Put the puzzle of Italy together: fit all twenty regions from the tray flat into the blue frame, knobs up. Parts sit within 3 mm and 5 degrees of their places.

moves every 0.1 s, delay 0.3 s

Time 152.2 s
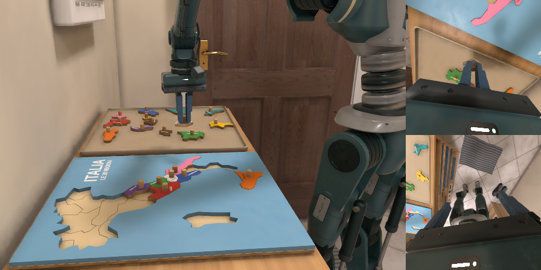C519 R596507584500600500580500559110e653485621 L488578484500600501403500475011e508467435

L488501452500502500500
L488502453500503501500
L489503454500503501500
L489504452499503500500
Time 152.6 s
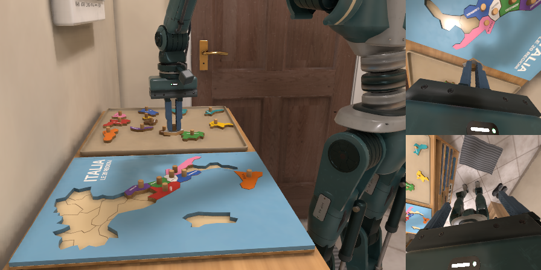C519 R596507584500600499580500559110e653485621 L483577464500600500403500478011e514460432

L488504452
L488505452500502500500
L488506453500502500500
L489510457
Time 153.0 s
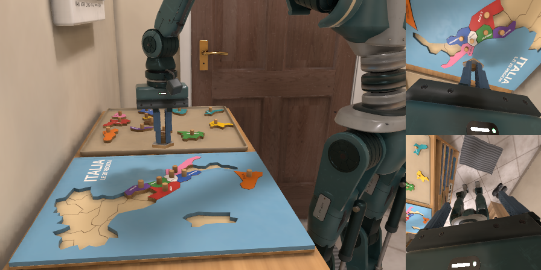C519 R596507584500600499580500559110e653485621 L479579444499600500402499482011e518462426

L491514464
L494517476
L497517489
L499513496
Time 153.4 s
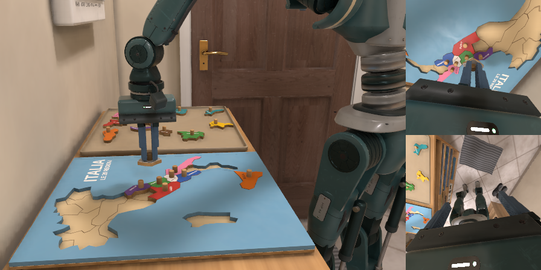C519 R596507584500600500580500559110e653485621 L474581427500600501401500483011e520466422

L500509499
L500506499
L500505499
L500504499
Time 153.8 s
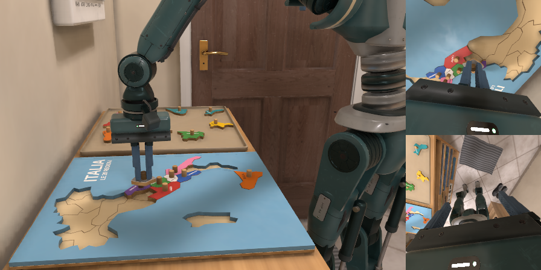C519 R596507584500600500580500559110e653485621 L473588420499600500401500483011e517473421

L500503500
hold
hold
hold
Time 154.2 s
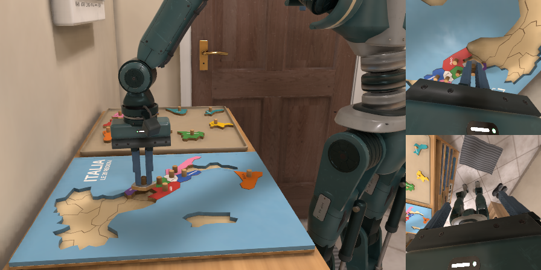C519 R596507584500600500580500559110e653485621 L473590420499600500401500483011e517474421

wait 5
L500501499
L500502499
L500503500
hold
L500502501
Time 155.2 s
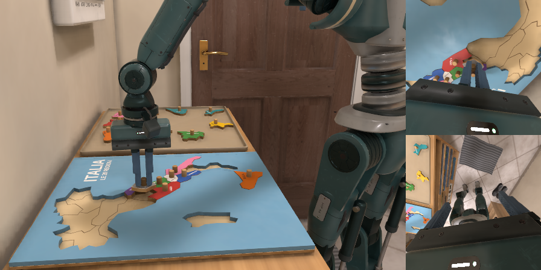C519 R596507584500600500580500559110e653485621 L473591420499600500401500483011e517475421

L500502500
L500503500
L500503500
hold
